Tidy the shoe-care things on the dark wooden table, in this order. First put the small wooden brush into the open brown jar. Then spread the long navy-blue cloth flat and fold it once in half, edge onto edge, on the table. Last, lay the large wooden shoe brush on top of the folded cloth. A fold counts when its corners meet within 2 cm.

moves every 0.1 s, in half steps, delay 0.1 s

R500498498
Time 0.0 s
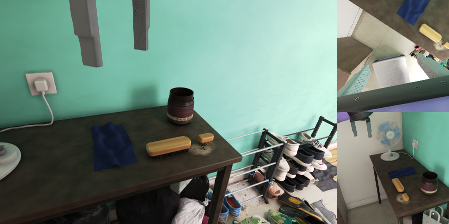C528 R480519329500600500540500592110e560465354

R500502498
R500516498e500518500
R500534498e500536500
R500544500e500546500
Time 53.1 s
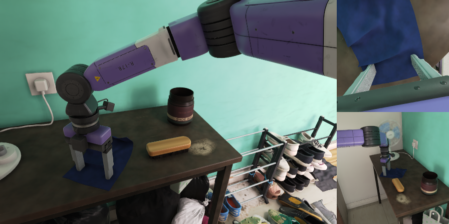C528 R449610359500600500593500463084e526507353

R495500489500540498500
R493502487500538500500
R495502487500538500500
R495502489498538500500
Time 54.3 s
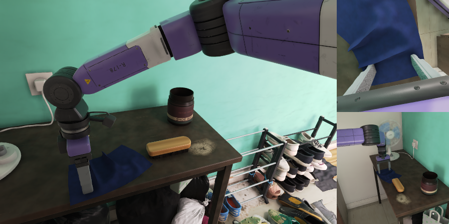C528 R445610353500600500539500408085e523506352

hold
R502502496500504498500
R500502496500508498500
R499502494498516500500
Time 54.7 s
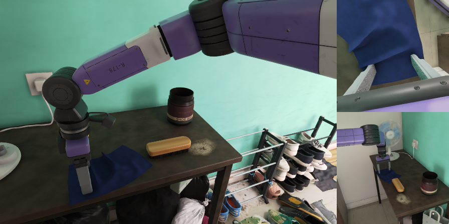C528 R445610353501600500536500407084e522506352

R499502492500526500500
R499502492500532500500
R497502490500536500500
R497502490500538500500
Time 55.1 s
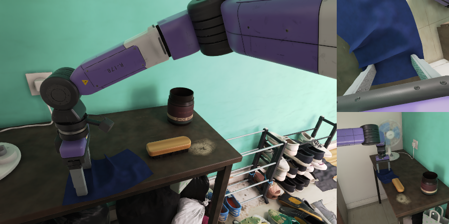C528 R444610352500600500514500401084e521506352

R497502490500536500500
R497502492500536500500
R497502492500538500500
R495502489500538500500
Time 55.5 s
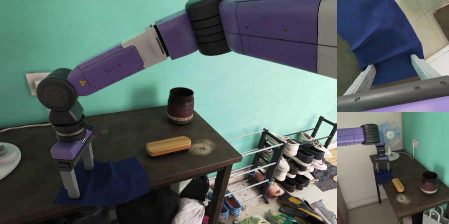C528 R443610350500600500486500401084e520505352

R495502489500538500500
R497502490500538500500
R501502490500536500500
R503502490500536500500
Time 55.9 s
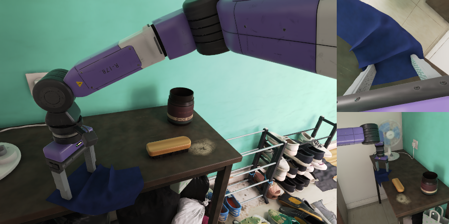C528 R443610348500600500460500408084e519505351

R507500491500538500500
R507500493500538500500
R507502493500538500500
R507502491500538500500
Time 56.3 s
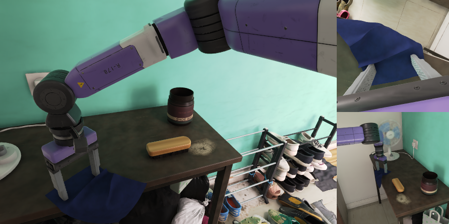C528 R444610347500600500436500424084e520504352

R509502491500536498500
R509502491500536498500
R507502493500538500500
R509502493500536500500
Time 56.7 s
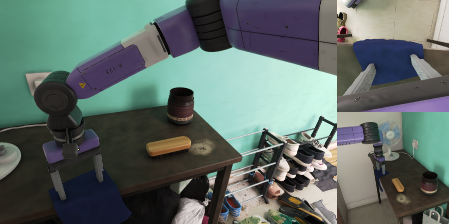C528 R445610345500600500417500444084e521504352

R511502491500534498500
R514502487500528498500
R518502484500518500500
R518502484500510500500
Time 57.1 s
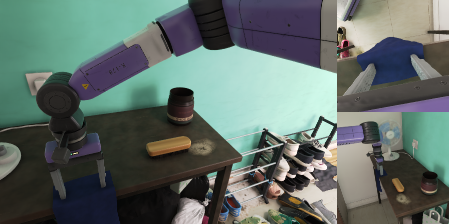C528 R448610343500600500408500462084e523502352

R514502487
R509502491
R504502496
R499502508
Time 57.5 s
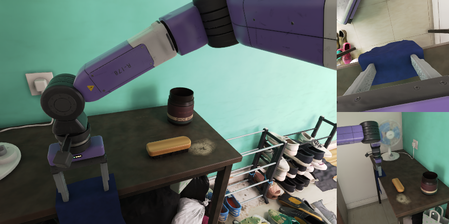C528 R449610341500600500407500463084e524502353

R494502519
R488502533
R483502542
R483502546
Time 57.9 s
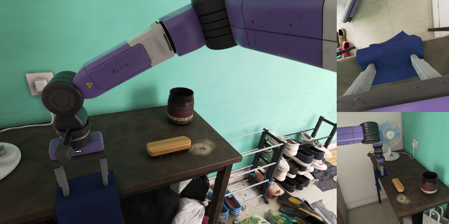C528 R447610348500600499407500463084e523503352

R482502548
R482502550
R482502550
R482502548
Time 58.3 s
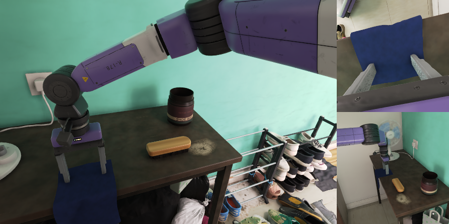C528 R443610359500600499407500463084e520506351

R482502548
R482502548
R480502548
R480502548
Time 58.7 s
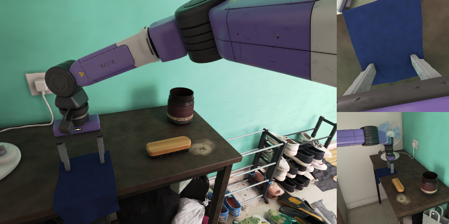C528 R439610370500600499407500463084e514510349

R482502548
R482502548
R483502544
R486502537
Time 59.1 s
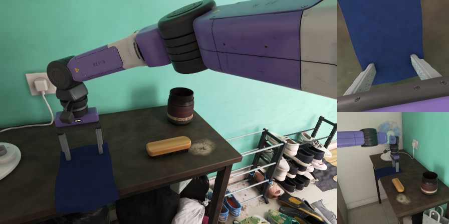C528 R434610380500600499407500463084e507514345

R491502525
R496502516
hold
hold
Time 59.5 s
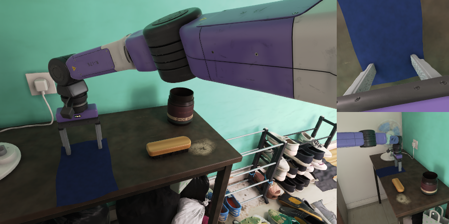C528 R433610384500600499407500463084e503516342

hold
R500494500
R500484500502500500495
R500472500500490500500
R500464500500478500491
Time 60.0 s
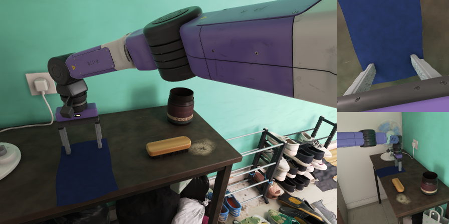C528 R433608384500600500407500462084e503514343

R500470502500464500500
R500476504500450500493
R498482504500442500500
R498484504500438500493
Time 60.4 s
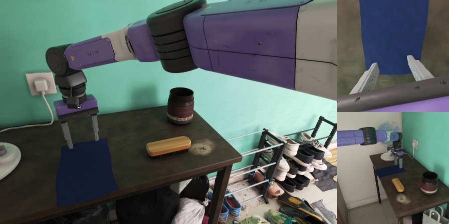C528 R433603385500600500424500435068e504512344

R498484504500438500500
R497484506500438500493
R497484506500438500500
R498486504500438500494
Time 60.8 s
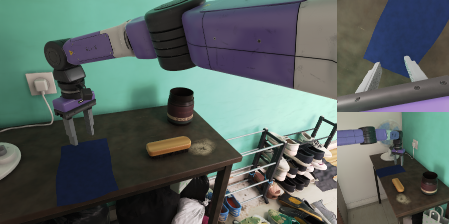C528 R432600386500600500463500407054e502511343

R499484506500438500500
R499484506500438500494
R499486506502442500500
R498486504502448500500
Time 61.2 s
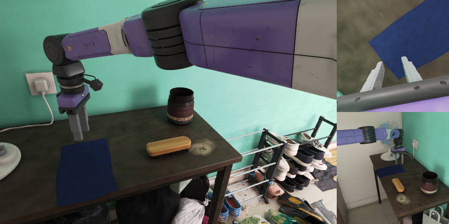C528 R432597388500600500510500400042e502510343

R498488502500460500500
R500492500500474500500
hold
R500496500500498500497
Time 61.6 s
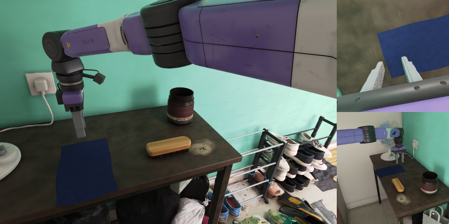C528 R431596388500600501536501407042e502510342

hold
hold
hold
hold
